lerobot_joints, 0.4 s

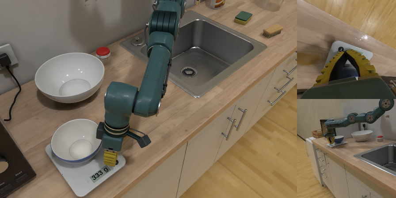R joints -37 54 26 9 -9 -78 88, 551 299 44, 24 -1 -97, 74 64 18, 0. Torso joints 337. Base. Camera 718 644 688, -47 -51 -72, -74 67 0
{"j1.pos": -37.1, "j2.pos": 54.3, "j3.pos": 25.8, "j4.pos": 9.0, "j5.pos": -8.7, "j6.pos": -78.4, "j7.pos": 88.0, "grip.pos": 0, "t1.pos": 337.3, "forward.pos": 0.0, "left.pos": 0.0, "turn_left.pos": 0.0}

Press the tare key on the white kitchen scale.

{"j1.pos": -36.9, "j2.pos": 55.3, "j3.pos": 23.1, "j4.pos": 9.0, "j5.pos": -8.7, "j6.pos": -76.6, "j7.pos": 88.0, "grip.pos": 0, "t1.pos": 337.3, "forward.pos": -0.2, "left.pos": 0.0, "turn_left.pos": 0.0}
